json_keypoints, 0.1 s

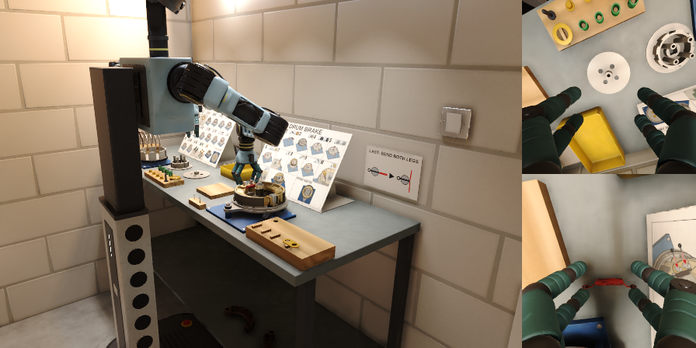R 391 16 40, 0 -1 -100, 100 -9 0, 48, tips 19 -32 131, 19 32 131, -19 32 131, -19 -32 131. L 304 336 199, 0 -1 -100, 34 94 0, 62, tips 18 39 131, 19 -39 131, -19 -39 132, -19 40 132. Base. Camera -413 -1270 527, 54 79 -29, 83 -56 0
{"right": {"points": [390.6, 16.2, 159.7, 357.1, 18.6, 39.5, 424.9, 12.4, 39.8], "thumb": [18.5, -32.3, 131.3], "index": [18.6, 32.1, 130.6], "middle": [-18.6, 31.8, 130.7], "ring": [-18.6, -32.1, 130.9]}, "left": {"points": [303.7, 336.2, 319.0, 317.7, 374.1, 198.8, 289.8, 297.1, 199.2], "thumb": [18.3, 39.4, 131.2], "index": [18.6, -38.8, 130.8], "middle": [-18.6, -39.4, 131.6], "ring": [-18.6, 39.7, 131.6]}, "base": [0.0, 0.0, 0.000]}

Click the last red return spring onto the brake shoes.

{"right": {"points": [391.1, 16.2, 158.0, 357.3, 18.5, 37.9, 425.6, 12.3, 38.1], "thumb": [18.5, -32.5, 131.3], "index": [18.6, 32.4, 130.7], "middle": [-18.6, 32.1, 130.7], "ring": [-18.6, -32.4, 130.9]}, "left": {"points": [303.9, 336.1, 318.8, 318.0, 374.2, 198.6, 289.9, 296.7, 199.0], "thumb": [18.3, 39.3, 131.2], "middle": [-18.6, -39.1, 131.6], "ring": [-18.6, 39.4, 131.6]}, "base": [0.1, -0.2, 0.000]}
